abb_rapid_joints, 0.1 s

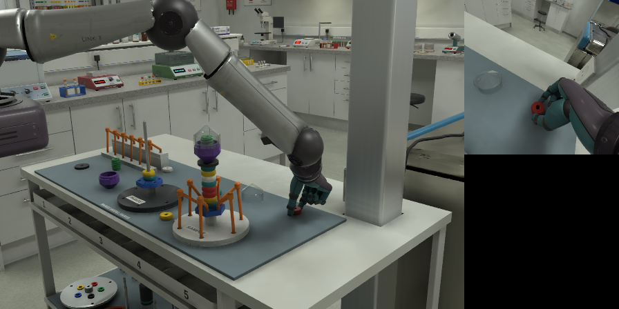R joints 37 86 0 49 59 46 -81, 639 -257 23, -5 34 -94, 99 14 -1, 16, tips 16 24 125, 15 66 126, 6 43 74, -10 40 65, -21 39 59. Torso joints 900. Base. Camera -201 -950 486, 65 70 -29, 73 -68 -3
MoveAbsJ [36.7,85.7,0.1,49.4,59.0,45.7,-81.4], vmax, fine, tool0;
g_MoveTo 15.5;
Set_thumb [15.8,24.2,124.7];
Set_index [15.2,66.0,125.6];
Set_middle [6.4,43.3,73.7];
Set_ring [-10.1,40.1,65.4];
Set_little [-21.5,39.0,59.2];
Set_torso [900.2];
Set_base [0.0,0.0,0.0];

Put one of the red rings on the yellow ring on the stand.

MoveAbsJ [36.7,85.0,0.2,50.1,59.1,45.6,-81.6], vmax, fine, tool0;
g_MoveTo 0.5;
Set_thumb [15.7,32.0,123.2];
Set_index [15.9,60.9,124.3];
Set_middle [6.4,43.3,71.3];
Set_ring [-10.1,40.1,63.0];
Set_little [-20.9,39.2,56.7];
Set_base [-0.1,0.1,0.0];
